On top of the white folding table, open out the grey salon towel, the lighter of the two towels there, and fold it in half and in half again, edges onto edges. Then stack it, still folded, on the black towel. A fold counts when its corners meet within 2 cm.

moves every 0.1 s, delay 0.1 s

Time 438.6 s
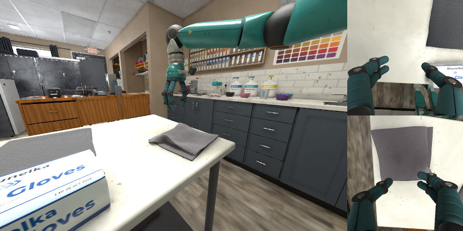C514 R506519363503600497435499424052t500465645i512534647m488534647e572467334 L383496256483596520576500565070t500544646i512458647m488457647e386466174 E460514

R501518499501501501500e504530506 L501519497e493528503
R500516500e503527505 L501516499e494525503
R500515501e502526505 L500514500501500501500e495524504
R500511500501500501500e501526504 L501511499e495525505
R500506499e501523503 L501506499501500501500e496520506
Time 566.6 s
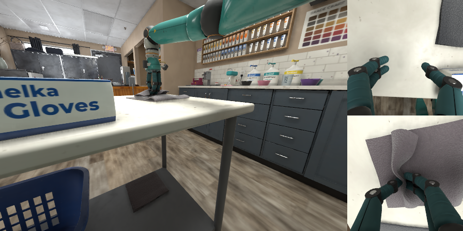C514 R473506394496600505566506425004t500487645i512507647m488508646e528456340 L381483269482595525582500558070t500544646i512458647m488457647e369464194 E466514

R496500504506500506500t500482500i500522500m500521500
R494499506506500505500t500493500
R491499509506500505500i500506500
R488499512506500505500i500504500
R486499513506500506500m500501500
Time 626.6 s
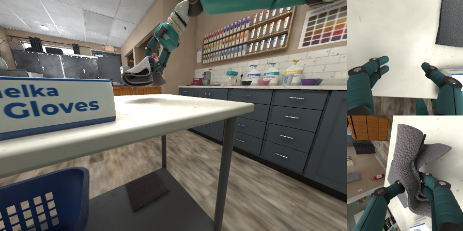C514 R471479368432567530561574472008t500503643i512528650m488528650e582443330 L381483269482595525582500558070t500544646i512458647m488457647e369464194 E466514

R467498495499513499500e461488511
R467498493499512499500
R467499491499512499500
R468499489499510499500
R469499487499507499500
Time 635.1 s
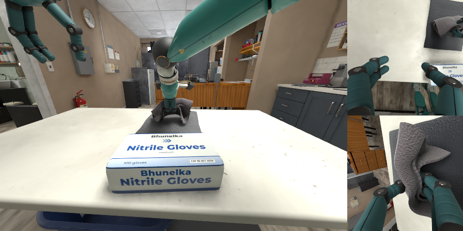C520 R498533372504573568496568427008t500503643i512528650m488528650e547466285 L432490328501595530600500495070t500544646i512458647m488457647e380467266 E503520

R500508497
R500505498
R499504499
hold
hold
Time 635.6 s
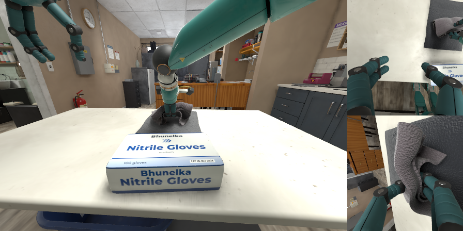C520 R497537371504573568496568427008t500503643i512528650m488528650e547468285 L432490328501595530600500495070t500544646i512458647m488457647e380467266 E503520

hold
hold
hold
R500499500
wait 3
R500491500
R500482499
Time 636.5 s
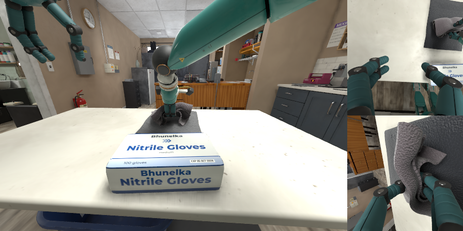C520 R497536371504573568496568427008t500503643i512528650m488528650e547468285 L432490328501595530600500495070t500544646i512458647m488457647e380467266 E503520

R501475498
R503473497
R507473496498500501500
R512478493496500501500
R518483490494500501500
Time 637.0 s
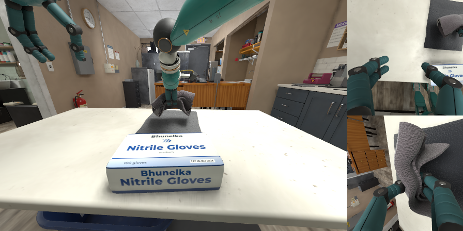C520 R500521371503574567496567426008t500503643i512528650m488528650e551457287 L432488330502595530600500495070t500544646i512458647m488457647e380464268 E503520

R522487488492500501500
R526490487491500500500
R527492486490500500500
R527492485490500501500
R527493485490500501500e524489494
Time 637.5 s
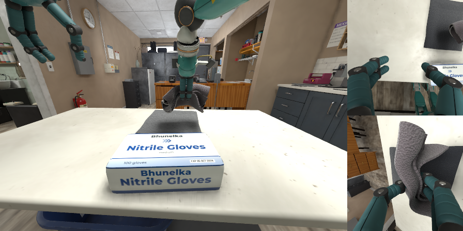C520 R512517362503584555495555416007t500504642i512529650m488528650e565452284 L432490328502595530600500495070t500544646i512458647m488457647e380467266 E503520

R528494485489500500500
R528495485489500500500
R528497485489500501500
R528499485488500501500
R528499485488500500500
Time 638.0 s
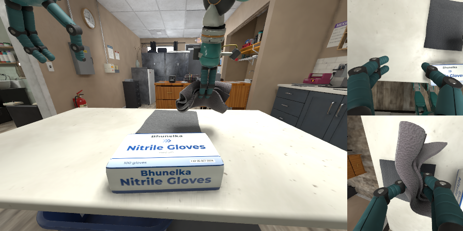C520 R528515353501593537495537407007t500504642i512529650m488528650e578448280 L432490328502595530600500495070t500544646i512458647m488457647e380467266 E503520

R528499486488500500500
R528498485488500501500
R528499485488501501500
R528499485488500500500
R527499486488500500500
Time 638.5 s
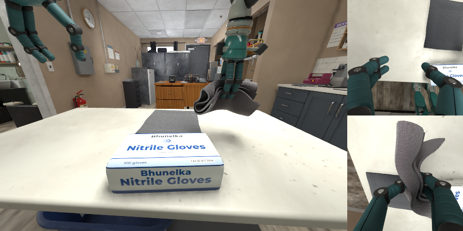C520 R543514344500599516495516401007t500505642i512529650m488528650e587449277 L432490328502595530600500495070t500544646i512458647m488457647e380467266 E503520

R523499488490500501500
R519499490492500501500
R514499492494500500500
R509500495496501500500
R504500497
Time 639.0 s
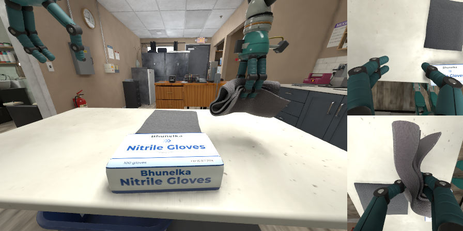C520 R553514338499600501495501400007t500505642i512529650m488528650e592450275 L432490328501595530600500495070t500544646i512458647m488457647e380467266 E503520

R502500499499500499500
hold
hold
hold
hold
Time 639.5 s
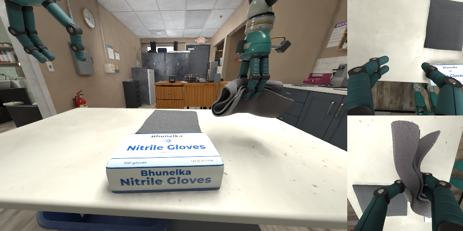C520 R554514338500600500495500400007t500505642i512529650m488528650e593450275 L432490328501595530600500495070t500544646i512458647m488457647e380467266 E503520

hold
hold
hold
hold
hold
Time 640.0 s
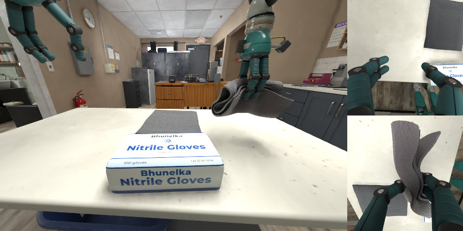C520 R554514338500600500494500400007t500505642i512529650m488528650e593450275 L432490328501595530600500495070t500544646i512458647m488457647e380467266 E503520

hold
R500500500500493500500
R500500500500484500500
R500500500500475501500
R500500500500468501500
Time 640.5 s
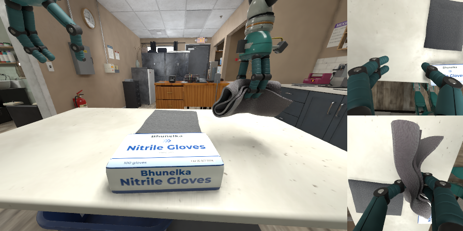C520 R554514338500600500511500401007t500505642i512529650m488528650e593450275 L432490328501595530600500495070t500544646i512458647m488457647e380467266 E503520

R500500500500461500500
R500500500500457500500e500501500
R500500500500456500500
R500499500500456500500
R500500500500456500500
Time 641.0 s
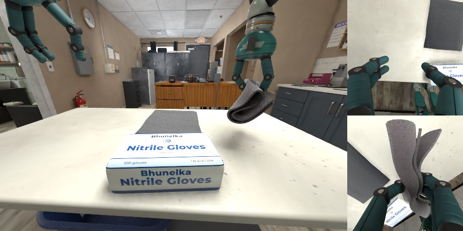C520 R554514338500600500576500435007t500504642i512529650m488528650e593452275 L432490328501595530600500495070t500544646i512458647m488457647e380467266 E503520

R500500500500456500500
R500500500500455501500
R500500500500455501500
R500500500500456500500
R500500500500456500500
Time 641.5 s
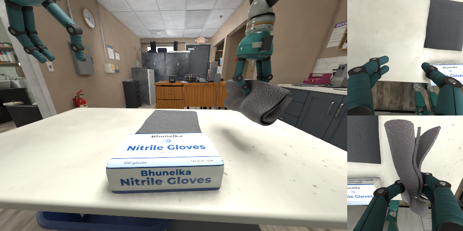C520 R554514338499600499599501513007t500504642i512529650m488528650e594454275 L432490328501595530600500495070t500544646i512458647m488457647e380467266 E503520

R500500500500455500500
R500500500500455500500e499500500
R500500500500456500500
R500500500500456500500
R500501500500459500500
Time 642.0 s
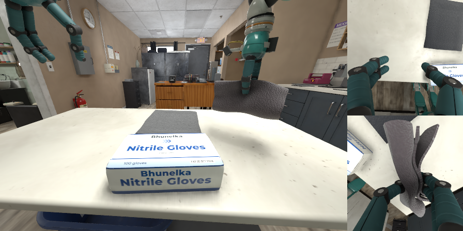C520 R554514338500600499557501582007t500504642i512529650m488528650e594455275 L432490328501595530600500495070t500544646i512458647m488457647e380467266 E503520

R500499500500464501500
R500499500500472500500
R500500500500480500500
R500500500500489500500
R500500500
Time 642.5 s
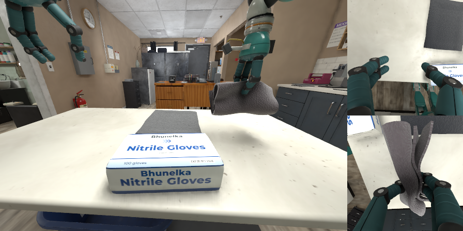C520 R554514338500600499507501600007t500504642i512529650m488528650e594457276 L432490328501595530600500495070t500544646i512458647m488457647e380467266 E503520

hold
hold
hold
hold
R499500501
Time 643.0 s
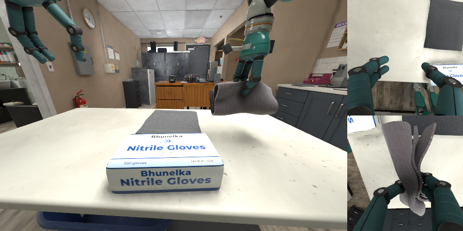C520 R554514338500600499506501600007t500504642i512529650m488528650e594457276 L432490328501595530600500495070t500544646i512458647m488457647e380467266 E503520

R494501504503499500500
R488501507507499500500
R482501510510500500500
R478502512511500500500
R476502514512500500500
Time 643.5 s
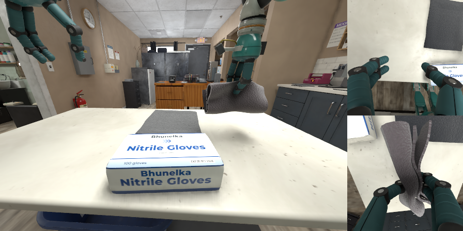C520 R548514342501600510505490599007t500504642i512529650m488528650e593457276 L432490328501595530600500495070t500544646i512458647m488457647e380467266 E503520

R476502514513500499500
R476502514513500499500
R476503513513499500500
R477503514513500500500
R477503514512500499500
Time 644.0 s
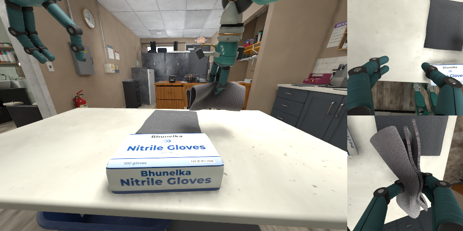C520 R535516350501595533505467594007t500505642i512529650m488528650e588458279 L432490328501595530600500495070t500544646i512458647m488457647e380467266 E503520

R475503514511500499500
R474503514511500500500
R474503515510500500500
R474504515509500499500
R474504515509500499500
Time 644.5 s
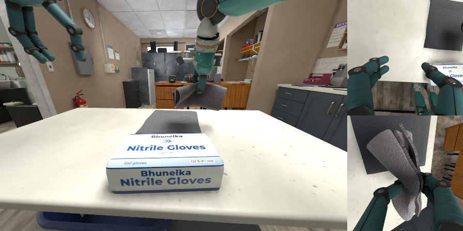C520 R521518358503586550505450586007t500505641i512529650m488528650e579459282 L432490328501595530600500495070t500544646i512458647m488457647e380467266 E503520

R473504516509499500500
R473504516509500500500
R474505515509500500500
R478503512508500499500
R483502509507500500500
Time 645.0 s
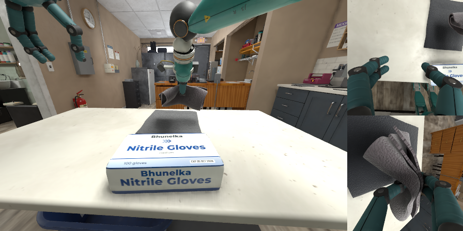C520 R507520367503577563504437577007t500505641i512529650m488528650e565463285 L432490328501595530600500495070t500544646i512458647m488457647e380467266 E503520

R488502507505500500500
R492502505503500500500
R495501503
R498500501501499500500
hold
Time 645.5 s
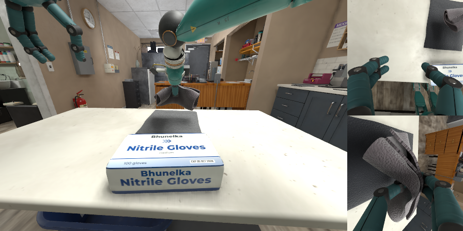C520 R502520370503573568504432573006t500505641i512529650m488528650e558465286 L432490328501595530600500495070t500544646i512458647m488457647e380467266 E503520

hold
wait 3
R501500500
hold
hold
hold
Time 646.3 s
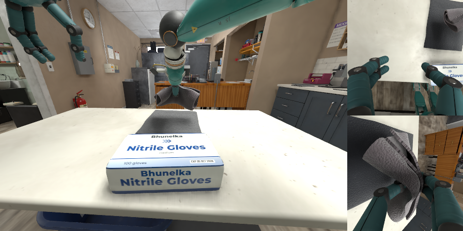C520 R502520370503573568504432573006t500505641i512529650m488528650e558465286 L432490328501595530600500495070t500544646i512458647m488457647e380467266 E503520

hold
R500502500498501500500
R500504499495501500500
R499506498492500500500
R499506497490500500500
R499507497490500500500
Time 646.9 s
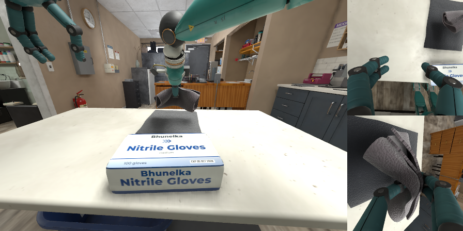C520 R502522369503579561504439579007t500505642i512529650m488528650e556466286 L432490328501595530600500495070t500544646i512458647m488457647e380467266 E503520

R500507497490500500500
R500507498491500501500
R500505498493500501500
R500503498495500500500
R500502499497500500500
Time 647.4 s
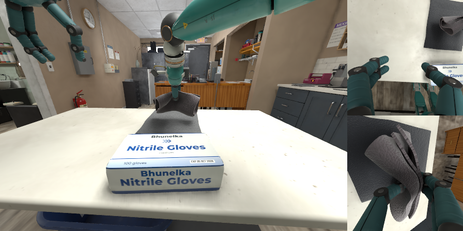C520 R502526368503588548505452588007t500505642i512529650m488528650e551468286 L432490328501595530600500495070t500544646i512458647m488457647e380467266 E503520

hold
hold
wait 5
R500503500
R500506500
R500509500
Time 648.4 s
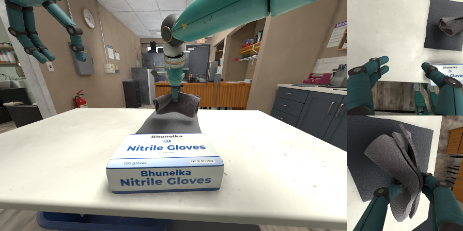C520 R502527368503589546505454588007t500505642i512529650m488528650e549469286 L432490328501595530600500495070t500544646i512458647m488457647e380467266 E503520

R499509500501500499500
R498510500502500499500
R497510500502500500500
R496509499503500500500
R495509498503499500500
